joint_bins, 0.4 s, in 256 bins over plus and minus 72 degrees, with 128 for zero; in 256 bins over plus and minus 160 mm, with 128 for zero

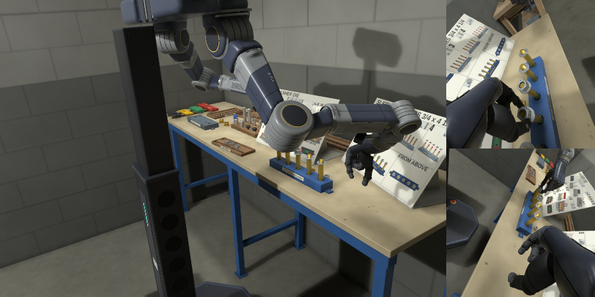R joints 84 50 -80 67 86 -90 -102, 376 -406 143, 0 0 -100, 14 99 0, 23, tips 16 20 124, 15 73 125, 7 43 74, -10 41 66, -22 39 60. L joints 35 50 -100 84 61 -43 -19, 437 -8 122, 0 1 -100, -35 94 1, 9, tips 16 -30 124, 15 -64 125, 7 -44 63, -10 -41 57, -21 -41 52. Torso joints 808. Base. Camera -357 -979 595, 43 83 -35, 87 -48 -8

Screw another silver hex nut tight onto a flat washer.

128 128 128 128 128 128 128 61 128 128 128 128 128 128 128 128 128 128 128 128 128 128 128 107 136 142 97 181 97 36 0 127 128 129 128 128 128 127 127 128 127 127 127 128 127 127 128 128 128 128
